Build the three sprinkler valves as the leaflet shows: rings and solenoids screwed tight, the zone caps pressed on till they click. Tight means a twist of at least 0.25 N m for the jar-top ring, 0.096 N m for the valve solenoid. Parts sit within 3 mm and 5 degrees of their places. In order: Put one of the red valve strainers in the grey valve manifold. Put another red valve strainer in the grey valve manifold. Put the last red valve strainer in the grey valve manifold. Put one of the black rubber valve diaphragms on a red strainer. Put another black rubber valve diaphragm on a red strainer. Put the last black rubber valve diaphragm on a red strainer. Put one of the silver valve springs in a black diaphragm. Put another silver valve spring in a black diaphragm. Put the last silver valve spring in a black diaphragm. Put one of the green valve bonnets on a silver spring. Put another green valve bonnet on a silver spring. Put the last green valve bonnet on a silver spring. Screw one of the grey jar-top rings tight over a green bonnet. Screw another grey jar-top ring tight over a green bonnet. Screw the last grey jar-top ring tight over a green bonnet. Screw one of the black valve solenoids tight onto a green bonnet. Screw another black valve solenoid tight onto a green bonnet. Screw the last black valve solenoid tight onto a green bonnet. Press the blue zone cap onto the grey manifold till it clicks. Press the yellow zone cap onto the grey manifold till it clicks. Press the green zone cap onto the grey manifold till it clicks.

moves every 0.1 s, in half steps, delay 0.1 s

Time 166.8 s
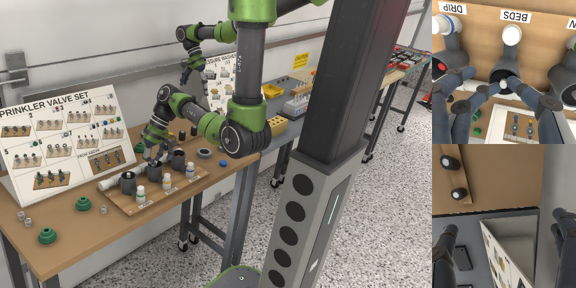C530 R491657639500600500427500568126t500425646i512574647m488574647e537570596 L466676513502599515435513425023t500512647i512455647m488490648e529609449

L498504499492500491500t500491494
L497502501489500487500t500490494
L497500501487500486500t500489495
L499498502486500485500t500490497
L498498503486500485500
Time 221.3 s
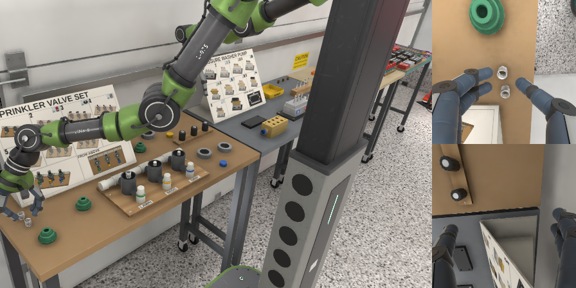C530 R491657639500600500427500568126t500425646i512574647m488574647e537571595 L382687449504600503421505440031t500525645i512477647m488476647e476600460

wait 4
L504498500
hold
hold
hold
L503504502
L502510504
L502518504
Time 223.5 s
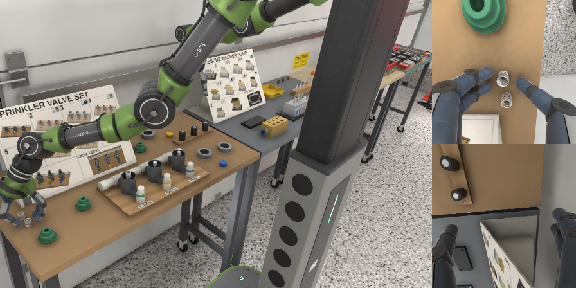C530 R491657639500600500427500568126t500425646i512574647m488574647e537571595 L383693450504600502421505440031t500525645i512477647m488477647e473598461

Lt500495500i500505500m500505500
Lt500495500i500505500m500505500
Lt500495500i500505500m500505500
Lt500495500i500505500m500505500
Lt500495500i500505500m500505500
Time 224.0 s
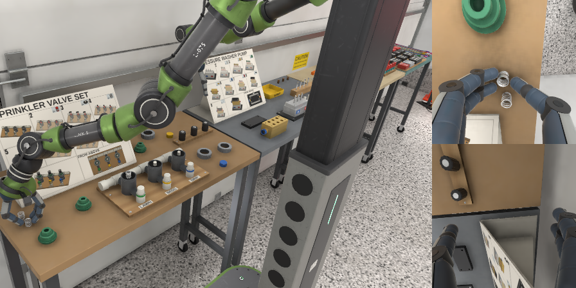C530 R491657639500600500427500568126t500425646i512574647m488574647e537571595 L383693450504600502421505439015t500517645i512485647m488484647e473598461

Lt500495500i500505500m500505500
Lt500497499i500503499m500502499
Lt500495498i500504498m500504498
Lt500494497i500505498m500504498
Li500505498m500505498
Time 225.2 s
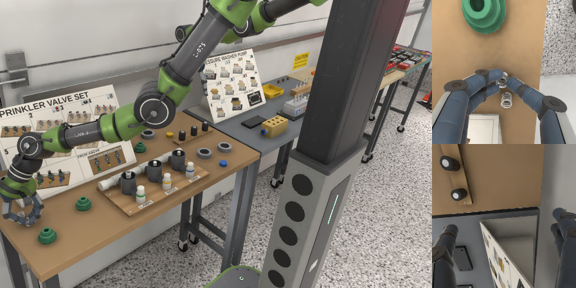C530 R491657639500600500427500568126t500425646i512574647m488574647e537571595 L383693450504600502421505439007t500512645i512490646m488487646e473598461

Lt500503500i500497500m500497500
Lt500504500i500496500m500497500
Lt500506500i500493500m500494500
Lt500505500i500493500m500496500
hold
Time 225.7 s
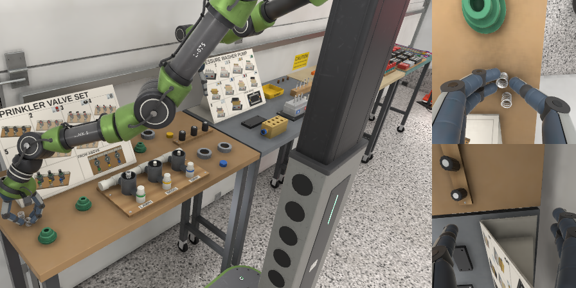C530 R491657639500600500427500568126t500425646i512574647m488574647e537571595 L383693450504600502421505439018t500518645i512484646m488482646e473598461

Lt500502500
Li500499501
Lt500501501
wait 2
L502498501
L502500501
hold
L502500501
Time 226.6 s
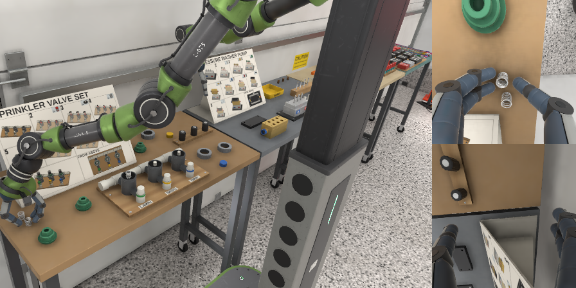C530 R491657639500600500427500568126t500425646i512574647m488574647e537571595 L383693450504600502421505439024t500521646i512480647m488481646e472598461

hold
hold
hold
Lt500495500i500505500m500504500
Lt500494500i500506500m500505500
Lt500494500i500506500
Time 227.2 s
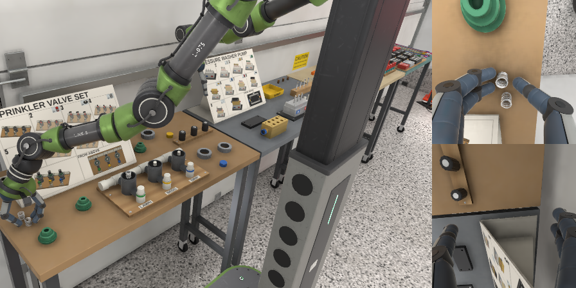C530 R491657639500600500427500568126t500425646i512574647m488574647e537571595 L382694450504600502421505439022t500520646i512481647m488481646e472598461

Lt500494500i500506500m500505500
Lm500505500
Lt500499499i500501499m500501500
Lt500496498i500503499m500502499
Lt500493497i500504498m500504498
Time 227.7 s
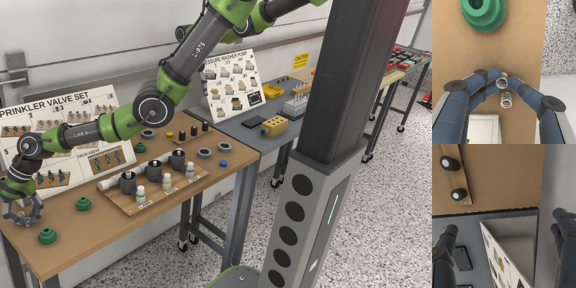C530 R491657639500600500427500568126t500425646i512574647m488574647e537571595 L382694450504600502421505439009t500513646i512488647m488487647e472598461

hold
Li500504499m500505498
Lm500506498
hold
hold
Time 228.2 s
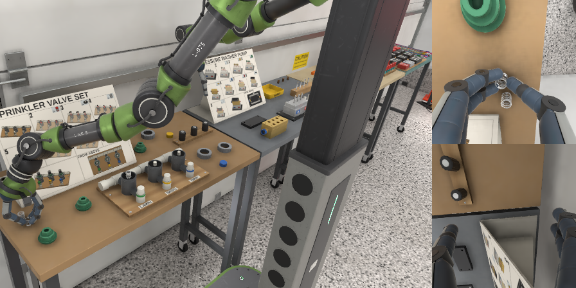C530 R491657639500600500427500568126t500425646i512574647m488574647e537571595 L382694450504600502421505439006t500511645i512490646m488486647e472598461

L503484499
L504470500
L509452505
L520442514
L540444527t500495498m500507497
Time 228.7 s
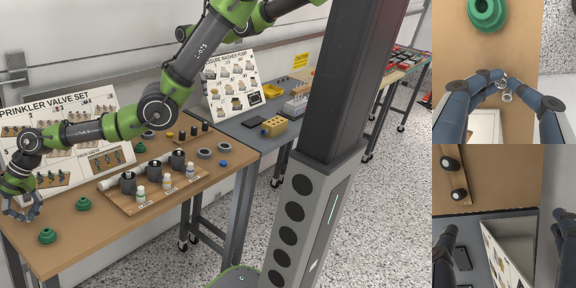C530 R491657639500600500427500568126t500425646i512574647m488574647e537571595 L383689450504600502421505439006t500511645i512491646m488486647e474599461

L562452540
L580462550
L588464555
L591466559503500499500
L588468560
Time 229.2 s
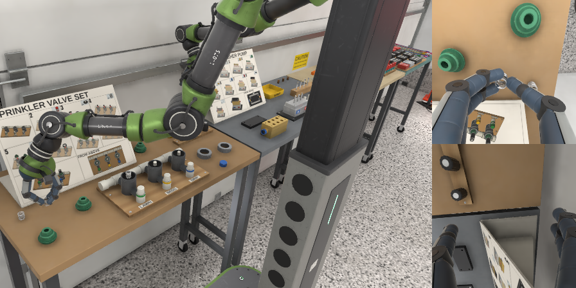C530 R491657639500600500427500568126t500425646i512574647m488574647e537571596 L398679460504600502420504440005t500511645i512491646m488487646e495607464

L584468558
L585468556
L585468556
L585466556
L585466556
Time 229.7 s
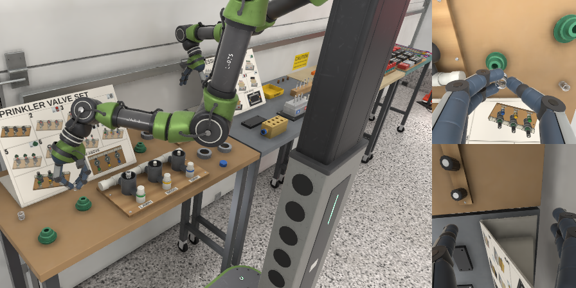C530 R491657639500600500427500568126t500425646i512574647m488574647e537570596 L413673471504600503421505440005t500511645i512491646m488487646e508610464

L585468553
L584472555
L583478557
L582486561
L582494566
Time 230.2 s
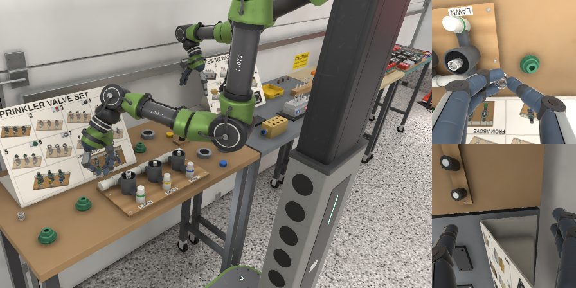C530 R491657639500600500427500568126t500425646i512574647m488574647e537570596 L430668483504600503421505439005t500511645i512491646m488487646e522610461

L580498569503500499500
L578498568
L579500566
L578500565
L576500564
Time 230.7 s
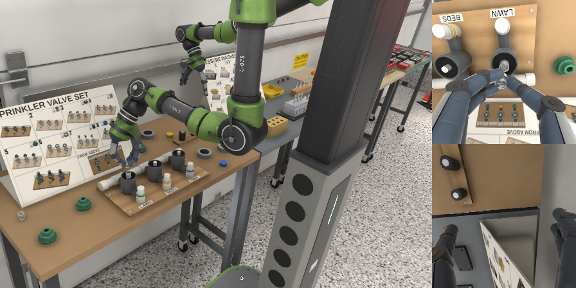C530 R491657639500600500427500568126t500425646i512574647m488574647e537570596 L446667497503600504421505439005t500511645i512491646m488487646e528610455

L573500562
L566502558
L560506553
L550512545
L541516537t500496499i500500499
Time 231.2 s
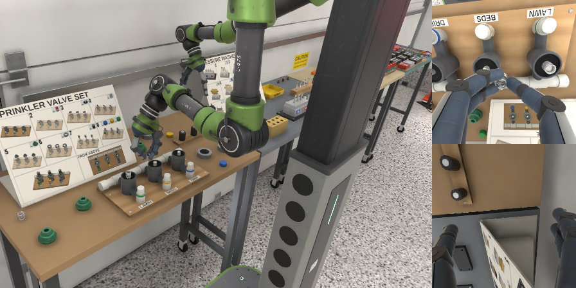C530 R491657639500600500427500568126t500425646i512574647m488574647e537570596 L460668509503600504421505439005t500511645i512491646m488487646e528609452

L529520526t500497499i500499500m500506498
L519520515
L510514506
hold
hold
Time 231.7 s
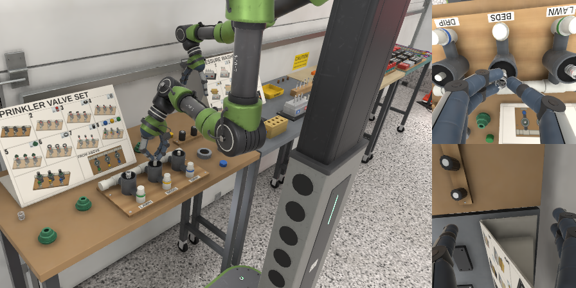C530 R491657639500600500427500568126t500425646i512574647m488574647e537570596 L464672514504600504421505439006t500512645i512490646m488487646e526610451

hold
hold
hold
L501500498
L499500497
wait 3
L501500498
L503502499
L503504499
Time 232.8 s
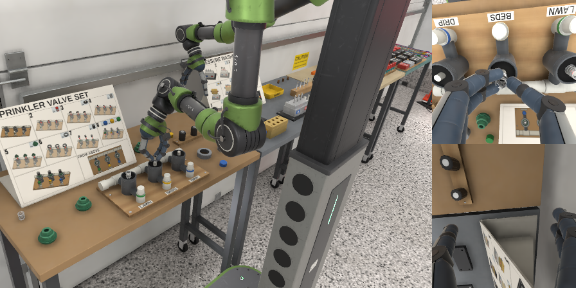C530 R491657639500600500427500568126t500425646i512574647m488574647e537570596 L464672514504600504421506440006t500512645i512490646m488487646e526610451

L503506499
L503506499
L503506499
L503506499
hold
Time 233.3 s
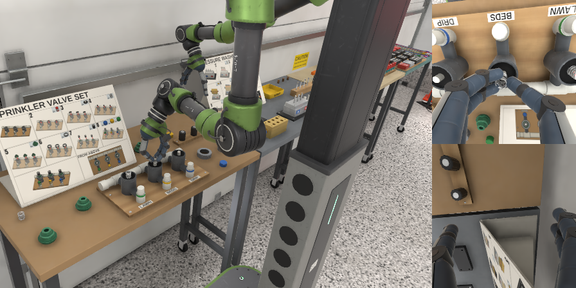C530 R491657639500600500427500568126t500425646i512574647m488574647e537570596 L464673514504600504421506440006t500512645i512490646m488487646e526610451

L501506498
hold
L501506498
hold
hold
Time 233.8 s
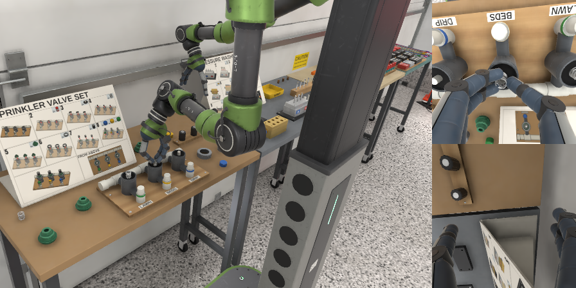C530 R491657639500600500427500568126t500425646i512574647m488574647e537570596 L464675514504600504421506440006t500512645i512490646m488487646e526610452

hold
hold
Lt500498499m500503499
Lt500501500m500501500
Lt500502500i500498500m500498500
Lt500503500i500497500m500497500
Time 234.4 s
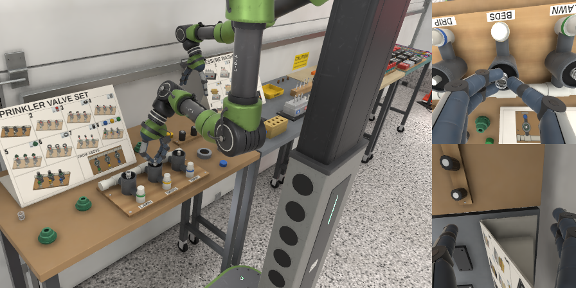C530 R491657639500600500427500568126t500425646i512574647m488574647e537570596 L464675514504600504421506440007t500513645i512490646m488486646e526610452

Lt500503500i500495500m500496500
Lt500508500i500491500m500492500
Lt500510500i500489500m500492500
hold
hold
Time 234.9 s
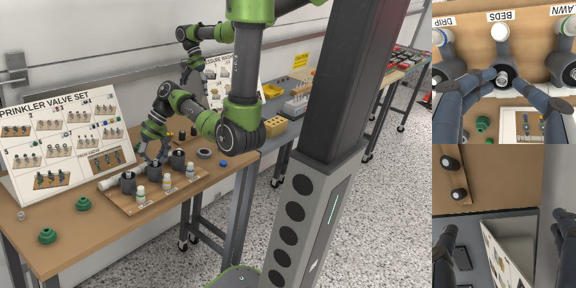C530 R491657639500600500427500568126t500425646i512574647m488574647e537570596 L464675514504600504421506440026t500522645i512480646m488478646e526610452

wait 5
L501498498
L501496498
L501490498
L501482498
L501476498
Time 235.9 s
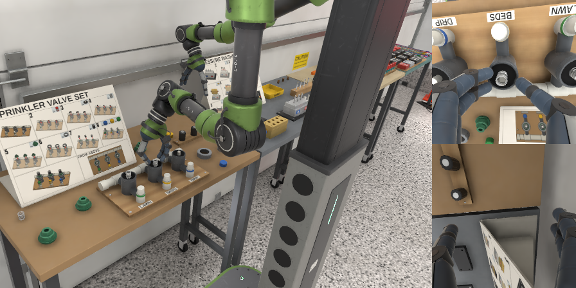C530 R491657639500600500427500568126t500425646i512574647m488574647e537570596 L464674514504600504421506440031t500525645i512477646m488476646e526610451

L503470499
L503472499
L503476499
L501484498
hold
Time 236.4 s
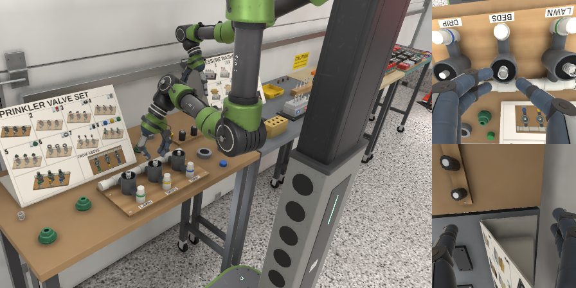C530 R491657639500600500427500568126t500425646i512574647m488574647e537570596 L464669514504600504421506440031t500525645i512477646m488476646e526610451

hold
hold
hold
L493498492
L482498483500502500500
L466498467
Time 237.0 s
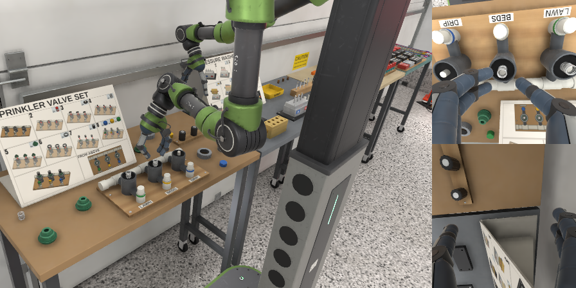C530 R491657639500600500427500568126t500425646i512574647m488574647e537570596 L464668513504600504421506440031t500525645i512477646m488476646e526610451

L454498455499504502500
L439496442497506501500
L429496431497506501500
L421496425497506501500
L416498422499506502500
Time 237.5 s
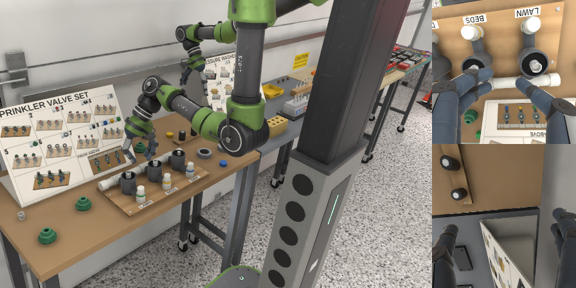C530 R491657639500600500427500568126t500425646i512574647m488574647e537570596 L451668502505600503418506442031t500525645i512477646m488476646e528610454

L411500421499506502500
L410502423499506502500
L408508427
L405512432
L402516437
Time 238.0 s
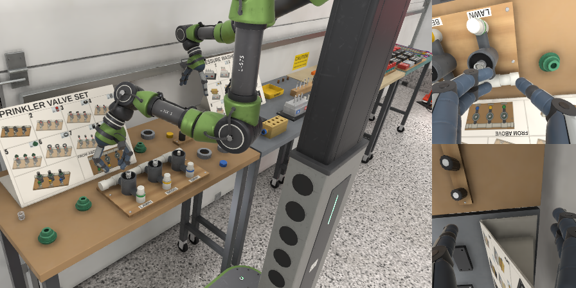C530 R491657639500600500427500568126t500425646i512574647m488574647e537570596 L432669487505600503416506445031t500525645i512477646m488476646e524610460

L399518439
L399520439
L398520441
L399520442
L399518442
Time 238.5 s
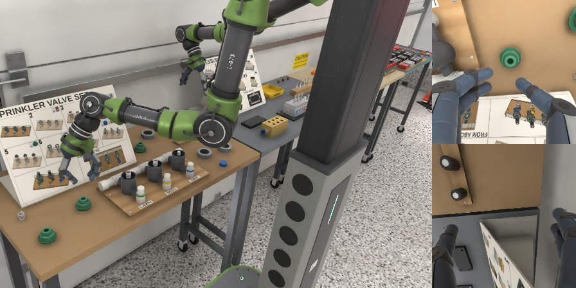C530 R491657639500600500427500568126t500425646i512574647m488574647e537570596 L413673476505600503416506445031t500525645i512477646m488476646e511610464

L402518441
L402516441
L405518445
L408518447
L418524455
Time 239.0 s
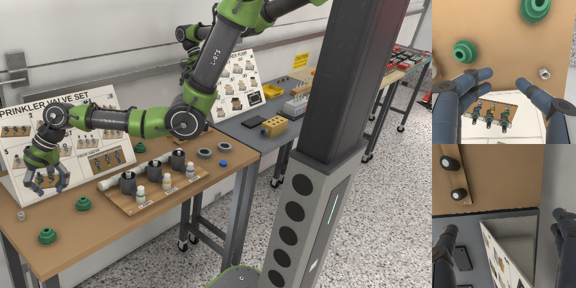C530 R491657639500600500427500568126t500425646i512574647m488574647e537571596 L393677464505600503416506445031t500525645i512477646m488476646e492607465

L428528461
L439532470
L449534476
L460530482
L471526483
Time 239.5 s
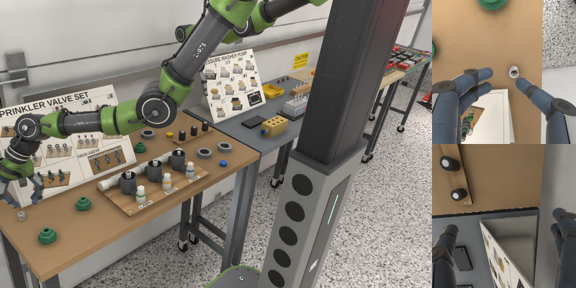C530 R491657639500600500427500568126t500425646i512574647m488574647e537571595 L378684457505600503416505445031t500525645i512477646m488476646e474599463

L483514490
L494506494
hold
L503498499
hold
hold
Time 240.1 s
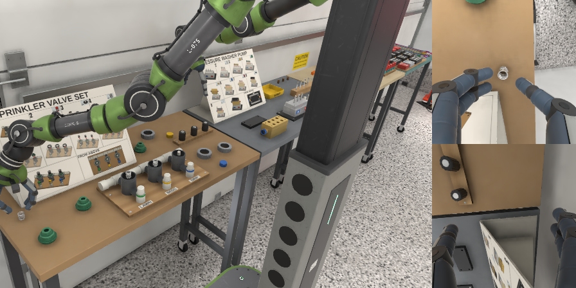C530 R491657639500600500427500568126t500425646i512574647m488574647e537571595 L375687456504600503416505445031t500525645i512477646m488476646e467595462

hold
hold
hold
L504496500
hold
L503496502
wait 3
L504504500
L503512502
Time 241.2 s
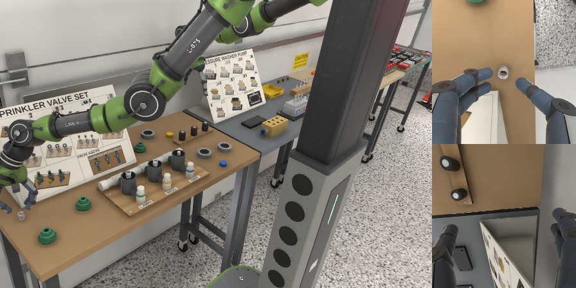C530 R491657639500600500427500568126t500425646i512574647m488574647e537571595 L375687456504600503416505445031t500525645i512477646m488476646e467595463

L502520501
L499522502
L502522501
L504520500
L504514500
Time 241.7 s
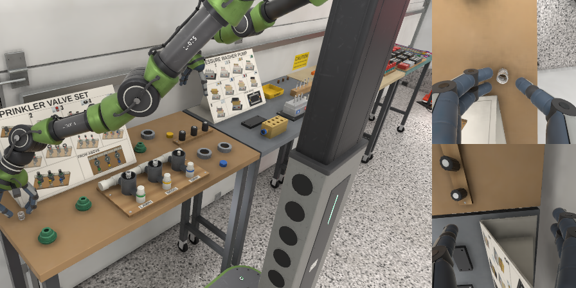C530 R491657639500600500427500568126t500425646i512574647m488574647e537571595 L375692456504600503416505445031t500525645i512477646m488476646e463592463

L504510500
hold
L504500500
hold
hold
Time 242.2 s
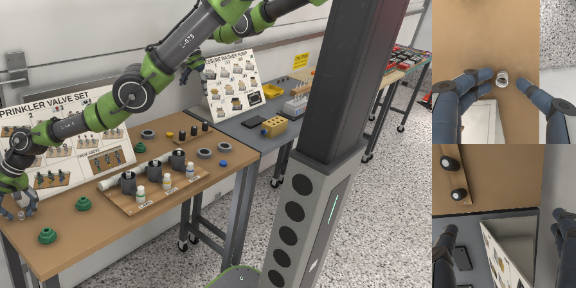C530 R491657639500600500427500568126t500425646i512574647m488574647e537571595 L375694456504600503416505445031t500525645i512477646m488476646e460590463

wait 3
L505494499
hold
hold
L504496500
hold
hold
Lt500496500i500503500m500504500
Lt500495500i500504500
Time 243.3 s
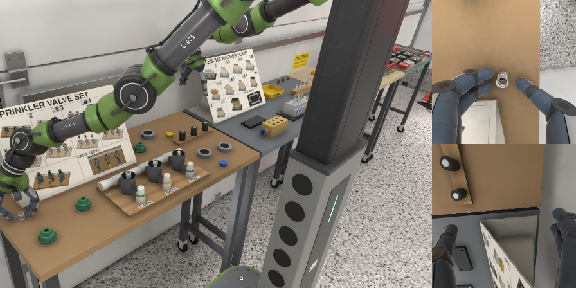C530 R491657639500600500427500568126t500425646i512574647m488574647e537571595 L375694456504600503416505445031t500525645i512477646m488476646e461591463

Lm500504500
Lt500495500i500504500m500505500
Lt500495500i500504500
Lt500495500m500504500
Lt500495500i500504500m500505500
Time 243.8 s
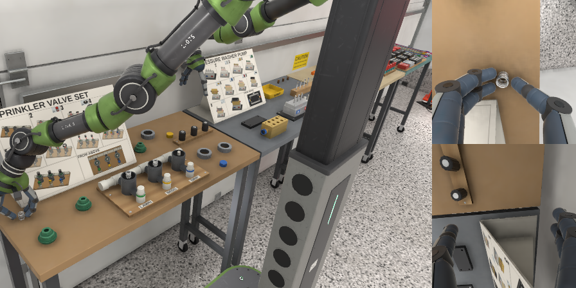C530 R491657639500600500427500568126t500425646i512574647m488574647e537571595 L375694456504600503416505445017t500517645i512483646m488483646e461591463

Lt500495500
Li500504500m500505500
Li500504500m500504500
Li500501500m500501500
Lt500495498i500502499m500502499
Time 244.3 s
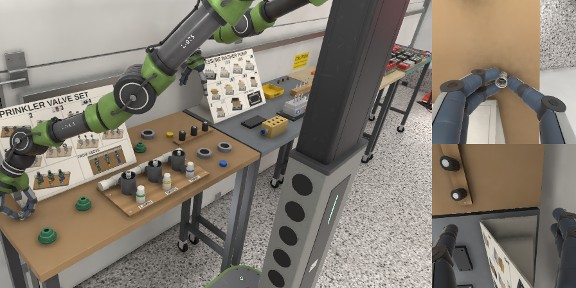C530 R491657639500600500427500568126t500425646i512574647m488574647e537571595 L375694456504600503416505445009t500513646i512486646m488487647e461591463

Lt500493497i500503498m500503498
hold
Lt500494498i500506499m500504499
Li500506498
Li500507498
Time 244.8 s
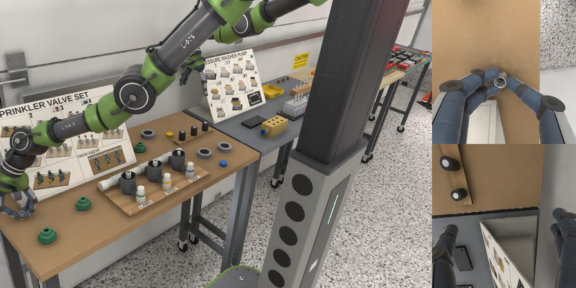C530 R491657639500600500427500568126t500425646i512574647m488574647e537571595 L375694456504600503416505445006t500510645i512485646m488489646e461591463

L504490500
L503478499
L506462501
L511448504
L531444513
